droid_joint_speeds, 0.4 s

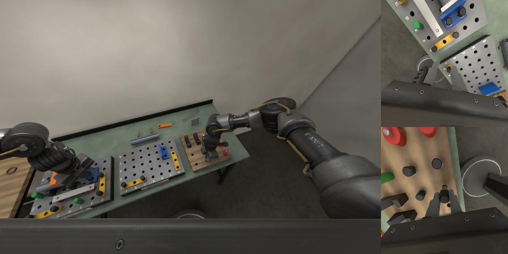R joints 75 10 -116 85 -60 -12 55, 475 -104 91, 0 0 -100, -94 -34 0, 22. L joints 88 78 -112 130 -71 -16 25, 310 449 226, 0 1 -100, 90 -43 0, 32. Torso joints 941. Base. Head 0 51. Camera 127 0 811, 63 0 -78, 0 -100 0

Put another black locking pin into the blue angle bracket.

[0.06, 0.13, 0.16, 0.49, -0.24, -0.15, 1.11, 0.91, 0.00, 0.00, 0.00, 0.00, 0.00, 0.00, 0.00, 0.71, 0.000, 0.000, 0.000, 0.000, 0.00, 0.00]
